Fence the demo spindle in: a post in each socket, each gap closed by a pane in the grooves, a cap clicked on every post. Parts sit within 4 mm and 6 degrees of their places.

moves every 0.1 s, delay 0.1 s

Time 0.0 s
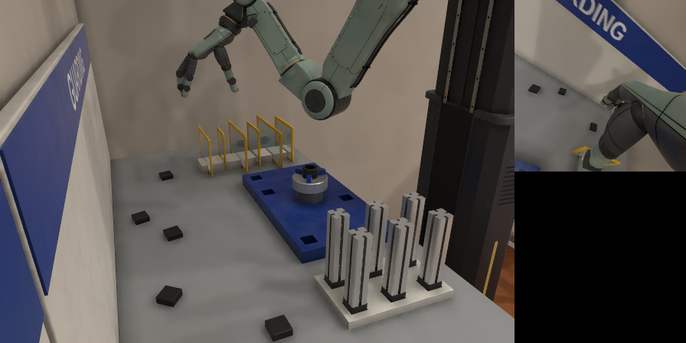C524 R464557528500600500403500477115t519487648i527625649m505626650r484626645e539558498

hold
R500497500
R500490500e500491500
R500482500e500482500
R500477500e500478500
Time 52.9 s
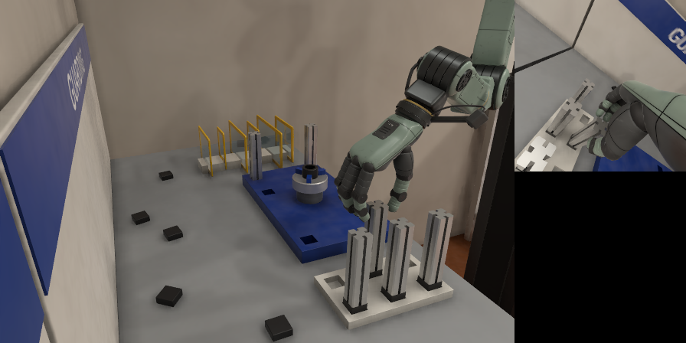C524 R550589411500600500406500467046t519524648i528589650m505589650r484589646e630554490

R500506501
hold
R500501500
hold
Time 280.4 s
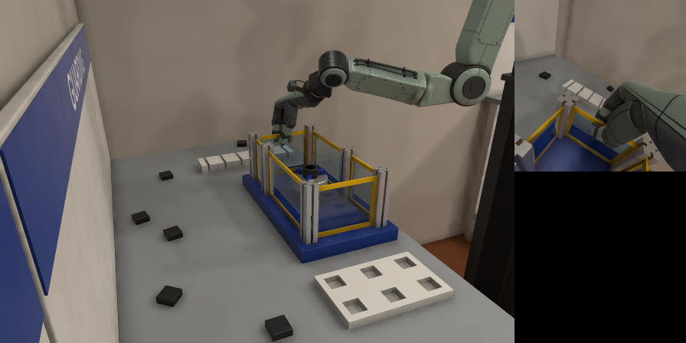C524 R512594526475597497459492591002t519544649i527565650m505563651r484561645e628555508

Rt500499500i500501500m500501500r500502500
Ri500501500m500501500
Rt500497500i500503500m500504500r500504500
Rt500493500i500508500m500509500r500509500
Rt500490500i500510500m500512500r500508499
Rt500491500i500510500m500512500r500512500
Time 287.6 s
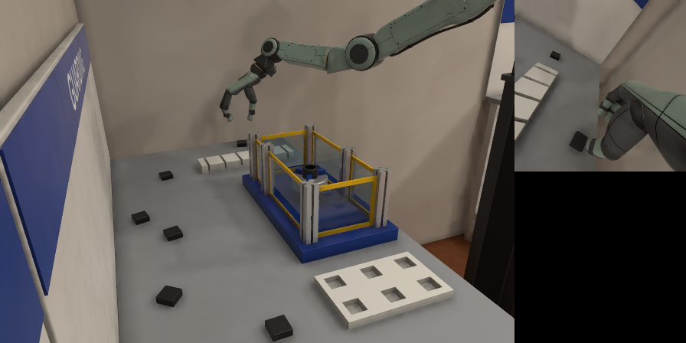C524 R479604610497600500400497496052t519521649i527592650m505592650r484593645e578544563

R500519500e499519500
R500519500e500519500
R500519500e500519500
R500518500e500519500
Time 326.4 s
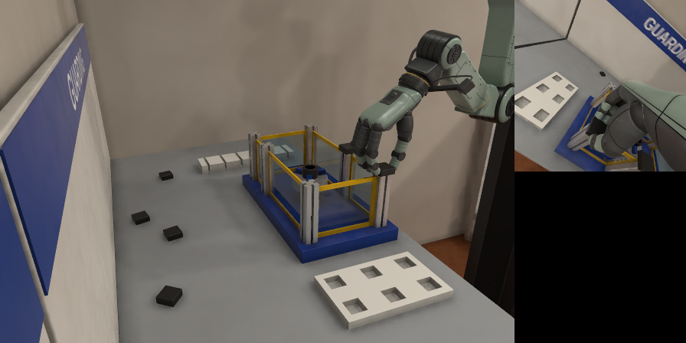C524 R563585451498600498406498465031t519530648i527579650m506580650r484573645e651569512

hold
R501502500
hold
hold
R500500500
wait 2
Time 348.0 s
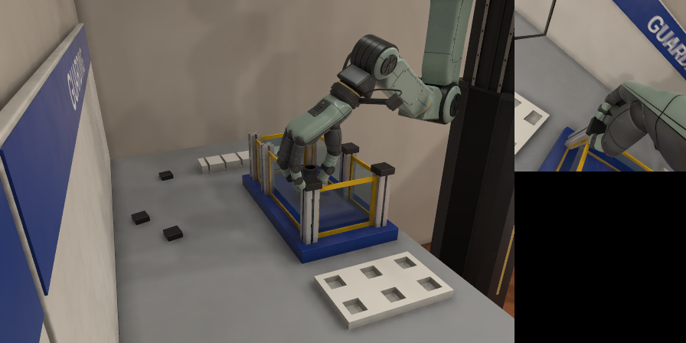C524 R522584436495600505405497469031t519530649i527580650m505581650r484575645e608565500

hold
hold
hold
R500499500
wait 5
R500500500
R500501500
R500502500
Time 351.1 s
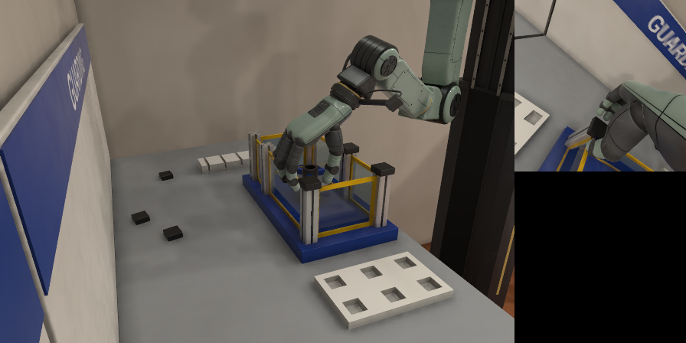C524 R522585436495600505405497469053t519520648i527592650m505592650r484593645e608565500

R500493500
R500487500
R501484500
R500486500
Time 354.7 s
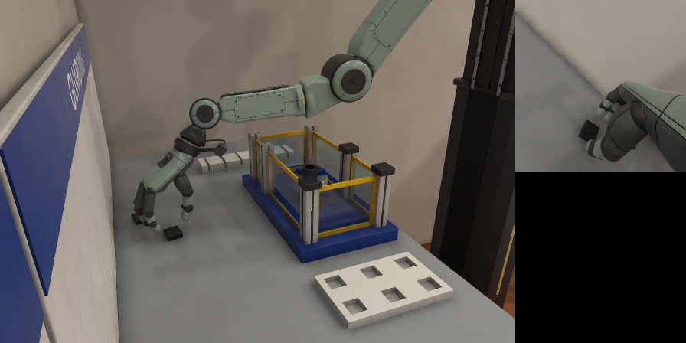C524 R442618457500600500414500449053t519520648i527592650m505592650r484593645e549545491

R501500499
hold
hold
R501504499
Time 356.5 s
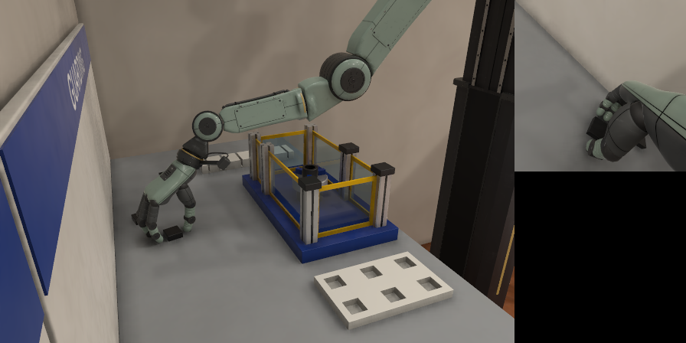C524 R443625456500600500414500448052t519521648i527592650m505591650r484592645e548545490

Rt500504500i500495500m500495500r500495500
Rt500504500i500495500m500495500r500495500
Ri500495500m500495500r500495500
Rt500503500i500495500m500495500r500495500
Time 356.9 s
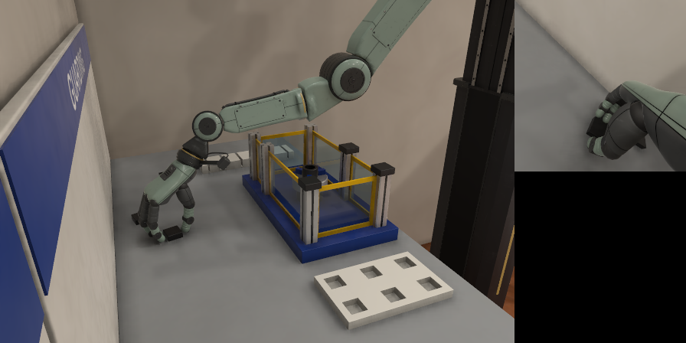C524 R443625456500600500414500448040t519526648i527586650m505584650r484585645e548545490

Rt500503500i500495500m500495500r500495500
Rt500504500i500495500m500495500r500495500
Rt500499500i500494500m500500499r500495500
Ri500497500m500501500r500495500
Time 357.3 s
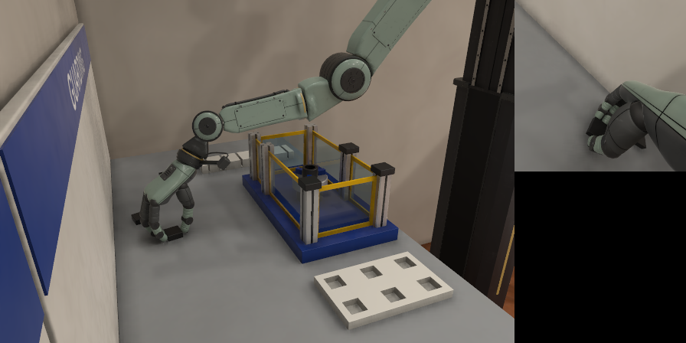C524 R443625456500600500414500448034t519527649i527581650m505580650r484579645e548545490

Rt500508499i500496499m500497499r500496500
Rt501518497i500493498m500495499
Rt502523495i500490497m500493498
Ri500489497
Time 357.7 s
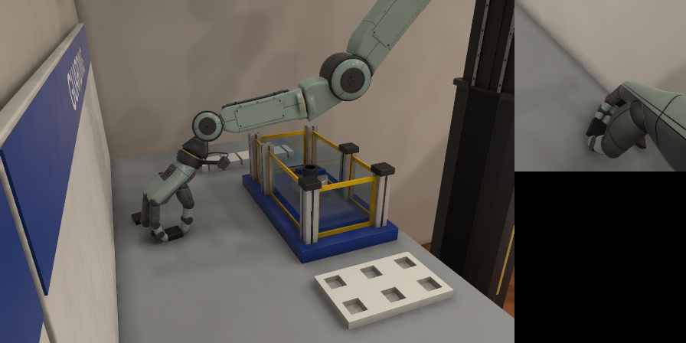C524 R443625456500600500414500448032t519529649i527580650m505580650r484575645e548545490

Rt502521495i500487497m500492498r500498500
hold
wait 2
R500497500
R500493500
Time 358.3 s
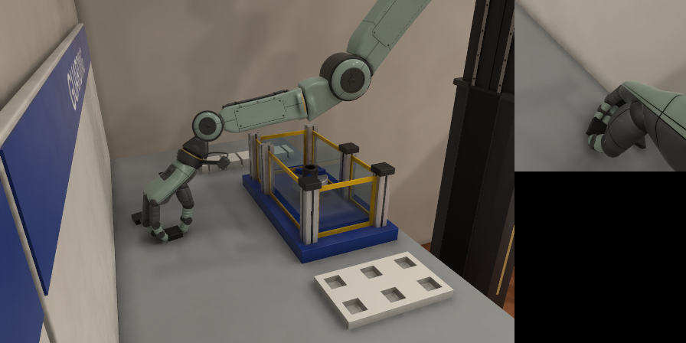C524 R443625456500600500414500448031t520529649i528580650m505580650r484573645e548545490

R500486500
R501482500
R500480500
R499481499
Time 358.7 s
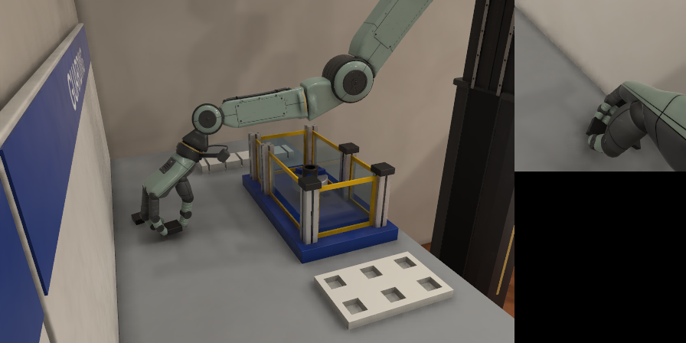C524 R443619456500600500414500448031t520529649i528580650m505580650r484573645e550546490

R499485499
R500490500
hold
hold
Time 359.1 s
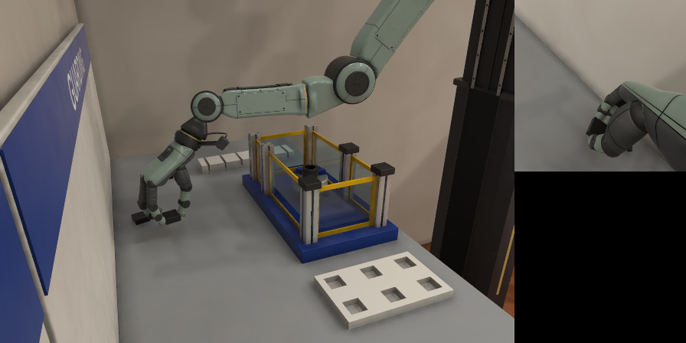C524 R443613456500600500414500448031t520529649i528579650m505580650r484573645e551547490

hold
R500499500
hold
R501499500
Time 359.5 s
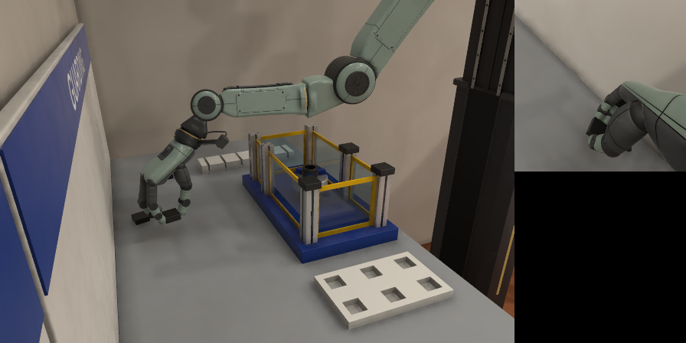C524 R443613456500600500414500448031t520529649i528579650m505580650r484573645e551547490

R503494502
R506486504
R511475507
R515465510500501500500
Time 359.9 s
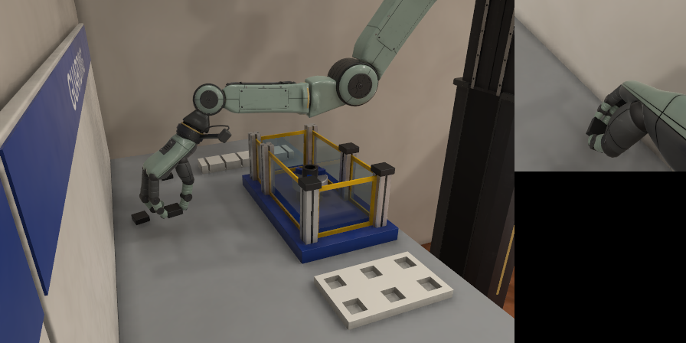C524 R446607458500600500414500448031t520529649i528580650m505580650r484573645e555549492

R518460512
R520459513
R520458513
R520459513500501499500
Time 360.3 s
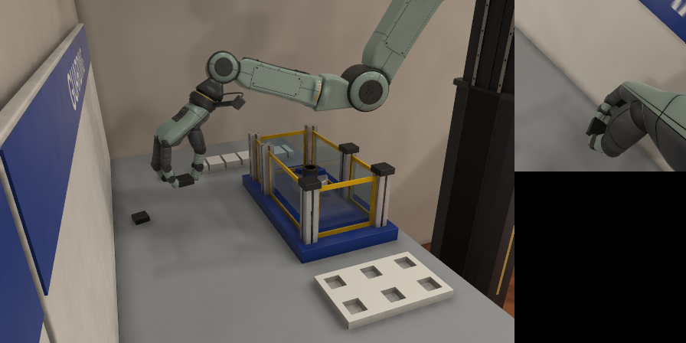C524 R454591463499600500414499449031t520529649i528579650m505580650r484573645e560552493

R523464515500502499500
R528473519500502498500i499487496m501491497
R534484524500504498500
R539495527500505499500
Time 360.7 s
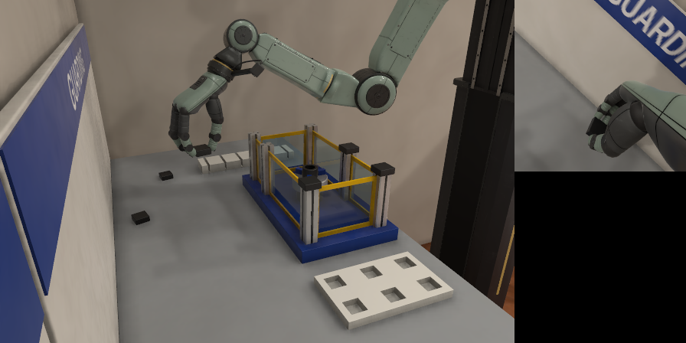C524 R467576472499600499412499453031t520529649i527579650m505579650r484573645e569557497

R541500528501506499500
R540501527501506499500
R539502527500506499500
R538503526500506499500
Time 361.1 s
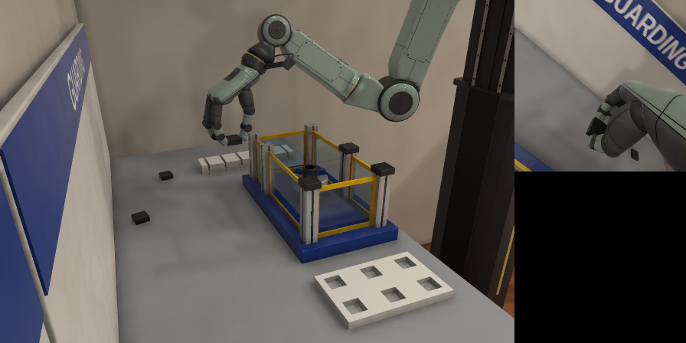C524 R482576482498600500408498460031t520529649i527579650m505579650r484573645e582561500

R537509525
R533514523
R525513517500501498500
R515508510
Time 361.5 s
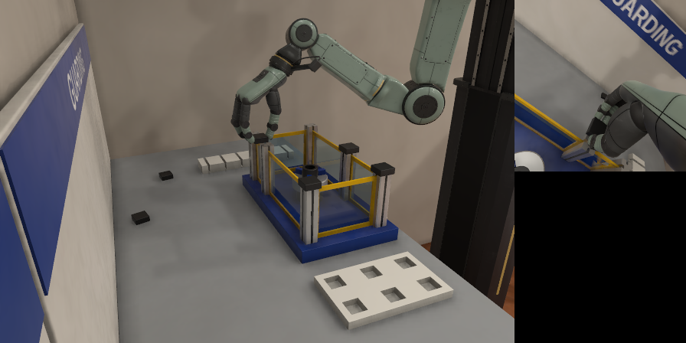C524 R499581493499600499406499465031t520529649i527579650m505579650r484573645e601564501

R506504504
hold
hold
R500500500
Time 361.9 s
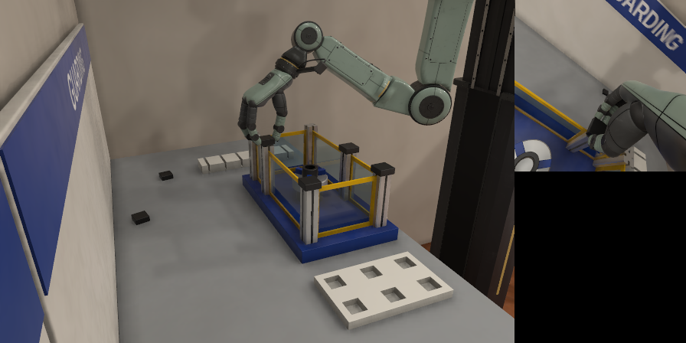C524 R501582494500600499406500465031t520529649i527579650m505579650r484573645e603565501

hold
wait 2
R501502501501500501500
R501503501
R501503501
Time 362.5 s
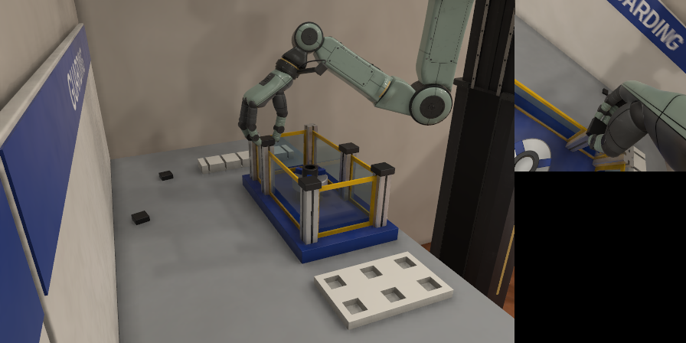C524 R501582495499600500406499465031t520529649i527579650m505579650r484573645e604565501

R501502501
R501502501
R500501501
R500501501
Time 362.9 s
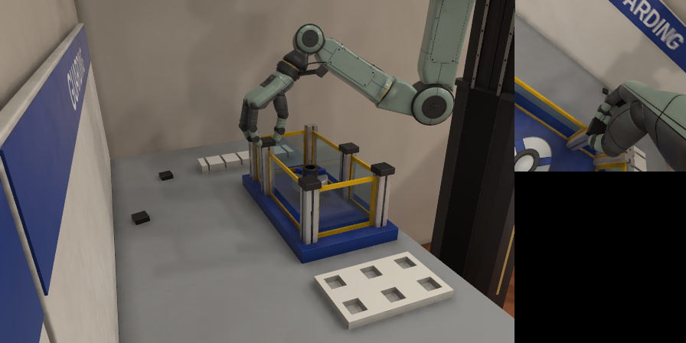C524 R501583495499600500406499465031t520529649i527579650m505579650r484573645e604565501

R500501500
R500502500
hold
R500502500
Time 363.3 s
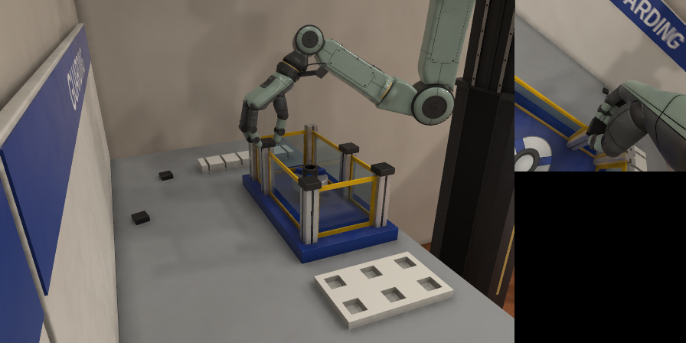C524 R501584495499600500406499465031t520529649i527579650m505579650r484573645e604565501

hold
R500501500
R500502500
hold
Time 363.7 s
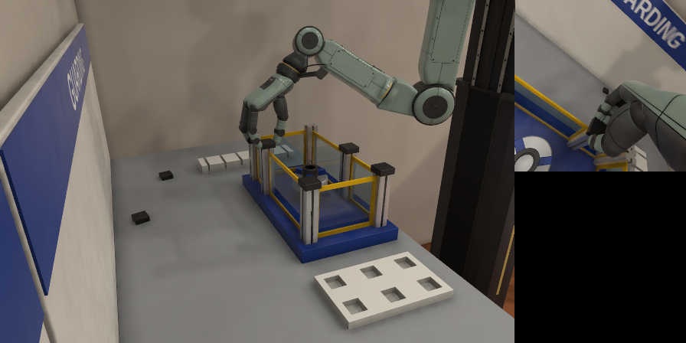C524 R501585495499600500406499465031t520529649i527579650m505579650r484573645e605565501

R500502500
hold
R500502500
R500503500
R500503500
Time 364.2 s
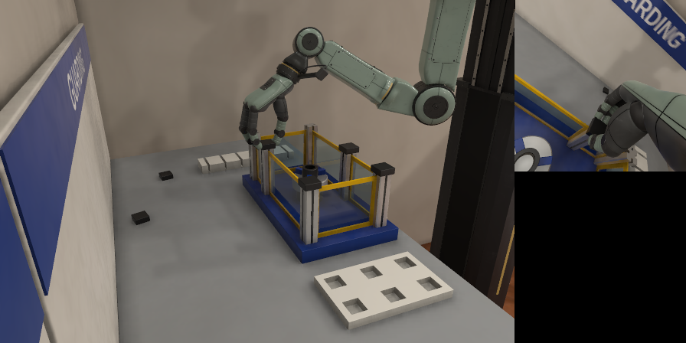C524 R501585495499600500406499465031t520529649i527579650m505579650r484573645e605565501

R500504500
hold
R499500500
R500500500
R500501500
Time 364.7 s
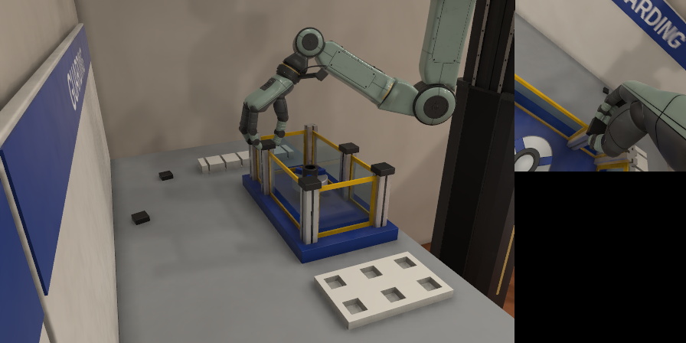C524 R501585495499600500406499465031t520529649i527579650m505579650r484573645e605565501

hold
hold
hold
hold
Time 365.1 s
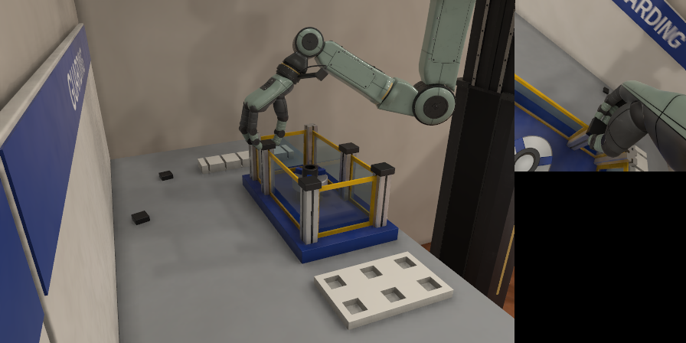C524 R501585495499600500406499465031t520529649i527579650m505579650r484573645e605565501

R500500500
R500499500
R500499500
R500498500
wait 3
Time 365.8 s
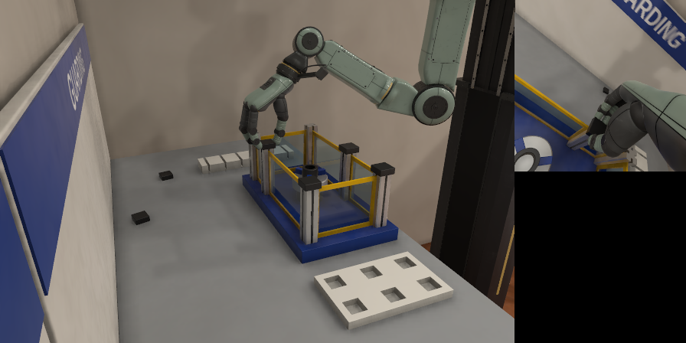C524 R501585495499600500406499465031t520529649i527579650m505579650r484573645e605565501

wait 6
R500501500
R500502500
R500502500
hold
R500502500
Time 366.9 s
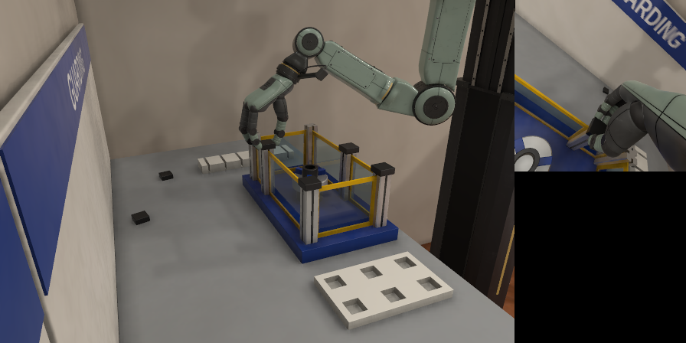C524 R501585495499600500406499465031t520529649i527579650m505579650r484573645e605565501

hold
Ri499489497
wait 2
Rt501511498i500494499m500496499
Rt501500500i501500500m500499500
Rt500499500m500501500r500501500
Ri500501500
Rt499500500m500501500r500502500
Rt500499500i500502500m500502500r500502500
Rt500496500i500506500m500506500r500506500
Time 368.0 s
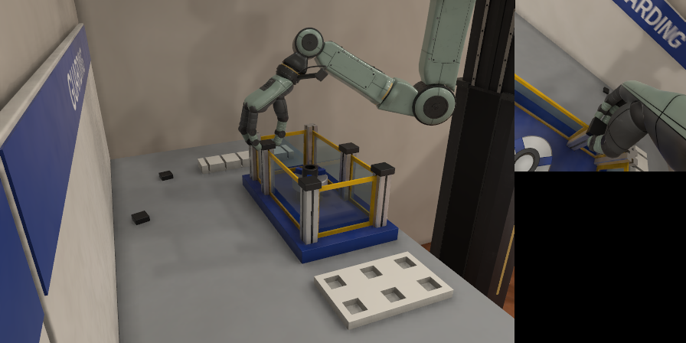C524 R501585495499600500406499465036t520526649i527581650m505581650r484574645e605565501

Rt500493499i500510499m500509499r500511500
Rt500492500i500510500m500510500r500511500
Rt500496500i500506500r500512500
Rt500499500m500503500r500509500
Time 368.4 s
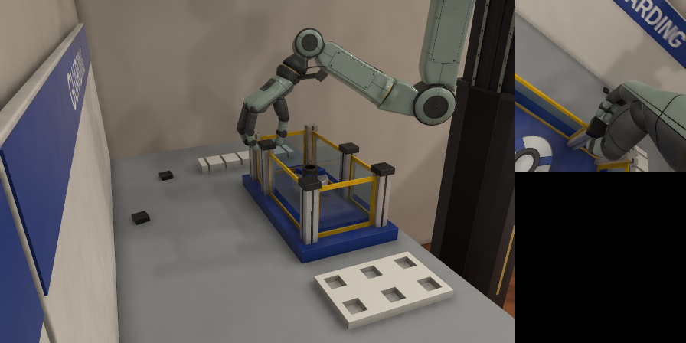C524 R501585495499600500406499465053t520519649i527591650m505590650r484585645e605565501

Rt500501500
hold
Rt500501500
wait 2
R500496500
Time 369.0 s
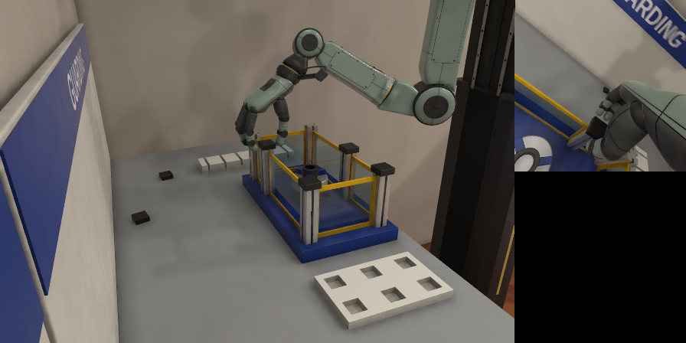C524 R501585495499600500406499465053t520520649i527592650m505592650r484593645e605565501

R500492500
R501487500
R501483501
R500486501
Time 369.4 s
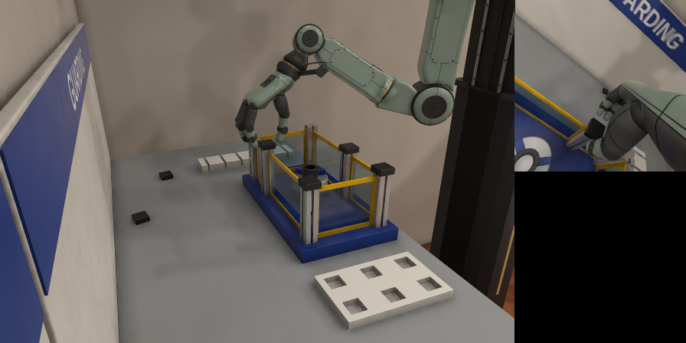C524 R501581495499600500406499465053t520520649i527592650m505592650r484593645e603565501

R499490500
R500495499
hold
R500500500
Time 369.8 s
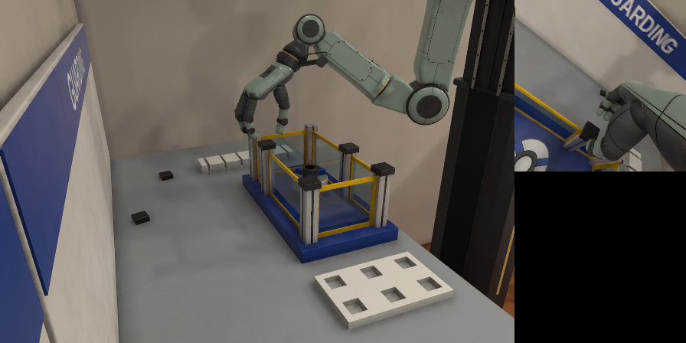C524 R501577495499600500406499465053t520520649i527592650m505592650r484593645e601564501

hold
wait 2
R493498498
R485496496
R476496495500505500500
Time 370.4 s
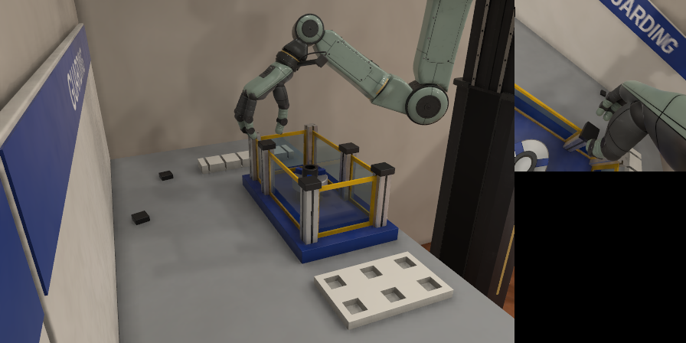C524 R499577495499600500406499465053t520520649i527592650m505592650r484593645e598564501

R470496494500511501500
R467496494500515501500
R465495493500516500500
R464495492500517501500
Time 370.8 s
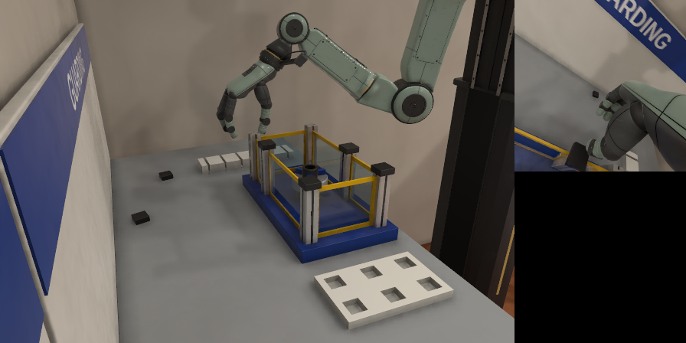C524 R486575492499600500402500482053t520520649i527592650m505592650r484593645e586562500

R464496491500518501500
R464496492500517501500
R463495492500517501500
R463495492500518501500
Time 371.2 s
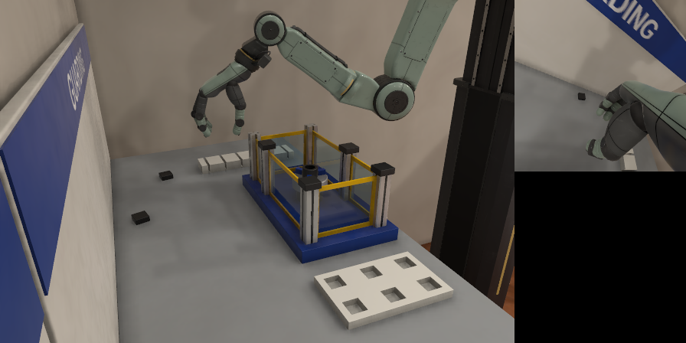C524 R472574489500600500400500505053t520520649i527592650m505592650r484593645e576560498

R464495492501518501500
R465495492501517501500
R465495492500517501500
R465495491500517501500
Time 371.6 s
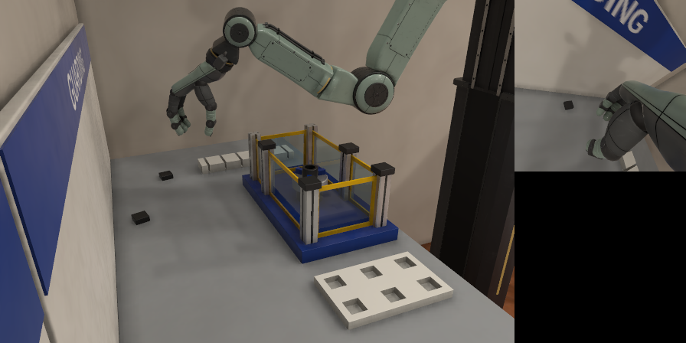C524 R456572485500600501405500532053t520520649i527592650m505592650r484593645e561553492

R464496491500517501500
R464496491500517501500
R465496492500517501500
R467496493501516501500
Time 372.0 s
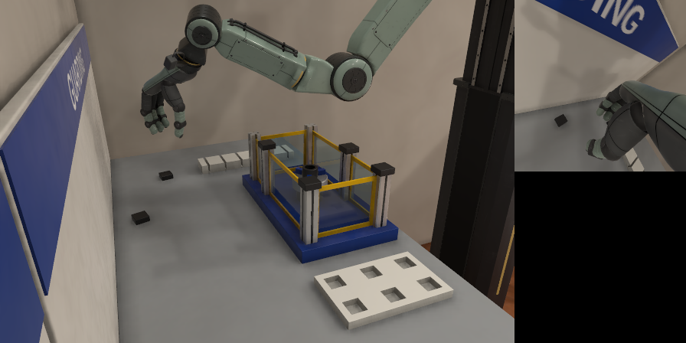C524 R438570481500600500419500558053t520520649i527592650m505592650r484593645e542539484

R470496493501515501500
R473496494500514501500
R477497495500512501500
R479497495500510501500
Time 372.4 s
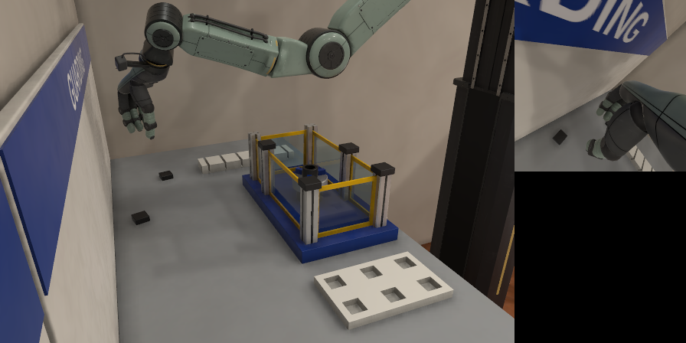C524 R425568478500600501434499575053t520520649i527592650m505592650r484593645e529524479

R482497496500509500500
R485497496500507500500
R491498498500504501500
hold
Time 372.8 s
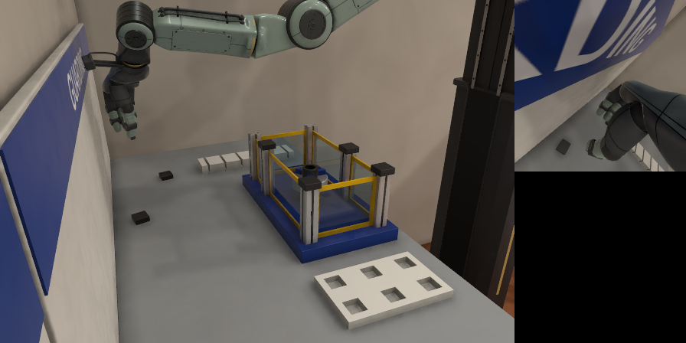C524 R417567476500600501443499583053t520520649i527592650m505592650r484593645e521510476

hold
hold
hold
R500502500
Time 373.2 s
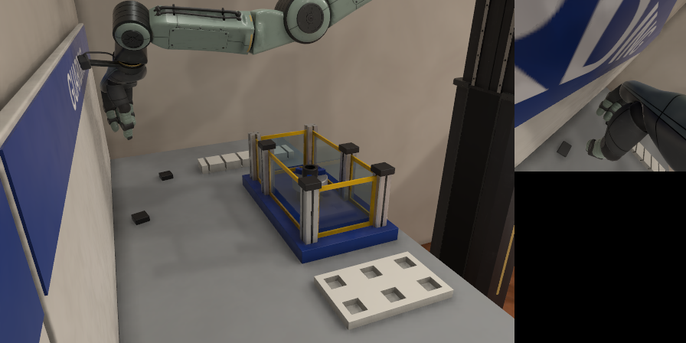C524 R417567476499600501444499583053t520520649i527592650m505592650r484593645e521510476

R500506500e500505500
R500511500e500512500
R500516500e500518500
R500520500e500520500
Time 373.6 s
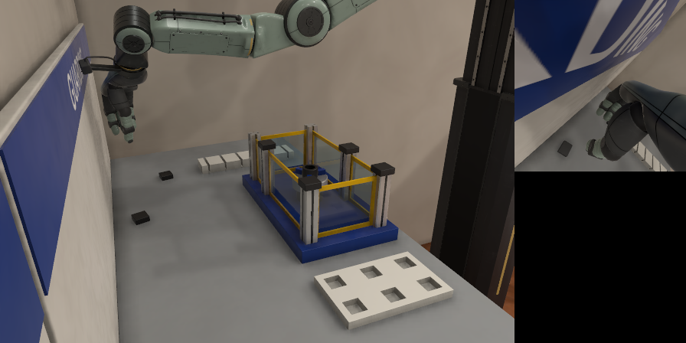C524 R417570476499600501444499583053t520520649i527592650m505592650r484593645e521513476

R500525500e500519500
R500523500e500518500
R500519500e500518500
R500516500e500518500
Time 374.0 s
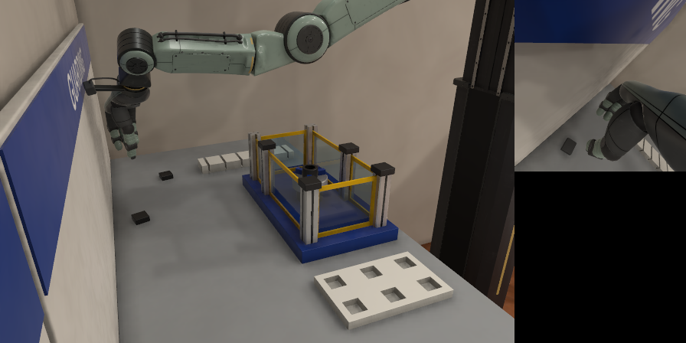C524 R417581476499600501444499583053t520520649i527592650m505592650r484593645e521523476

R500518500e500518500
R500519500e500518500
R500518500e500518500
R500517500e500518500
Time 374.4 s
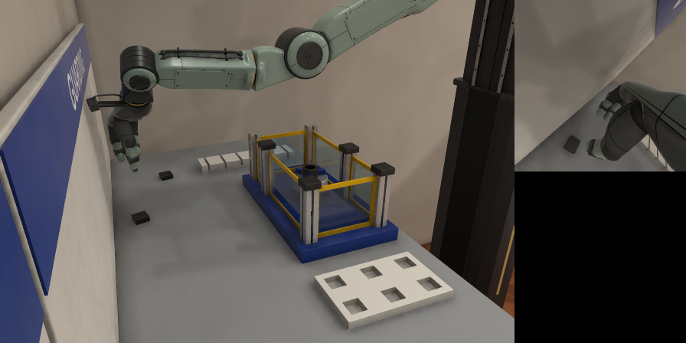C524 R417589476499600501444499583053t520520649i527592650m505592650r484593645e521531476

R500517500e500518500
R500517500e500519500
R500519500e500519500
R500519500e500519500
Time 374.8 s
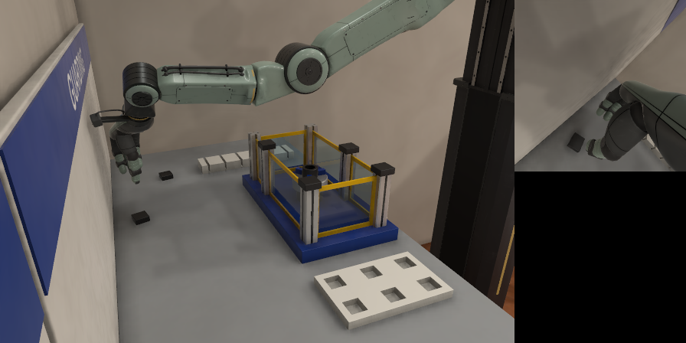C524 R417596476499600501444499583053t520520649i527592650m505592650r484593645e521537476

R500519500e500519500
R500519500e500519500
R500518500e500519500
R500518500e500519500
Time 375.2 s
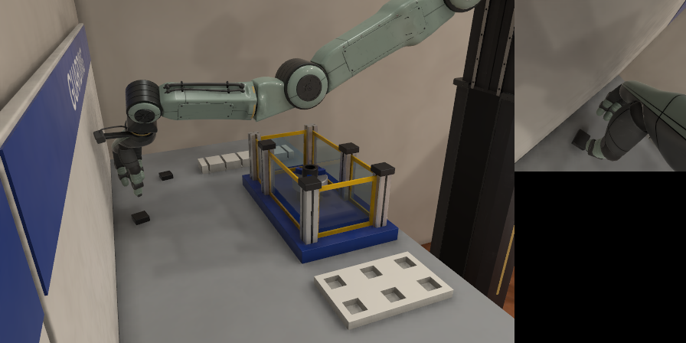C524 R417606476499600501444499583053t520520649i527592650m505592650r484593645e521548476

R500519500e500519500
R500519500e500519500
R500518500e500519500
R500515500e500519500
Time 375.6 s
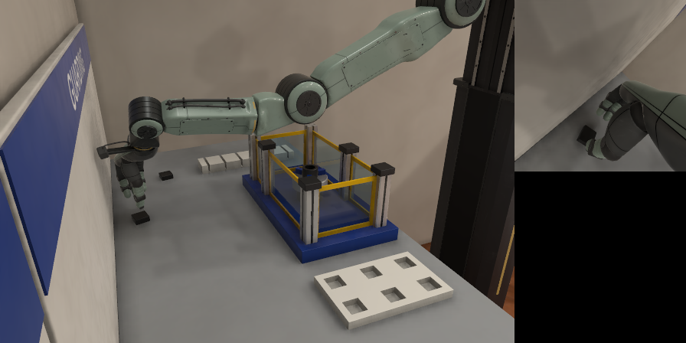C524 R417614476499600501444499583053t520520649i527592650m505592650r484593645e521557476

R501511500e500518500
R501506500e500511500
R500502500e499503500
hold
